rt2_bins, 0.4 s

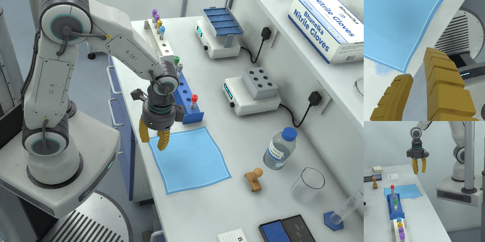R 277 184 124, 0 0 -100, 1 -100 0, 35. Camera 528 -373 929, -21 62 -75, 88 45 13

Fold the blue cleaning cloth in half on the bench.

0 179 86 98 128 129 131 169
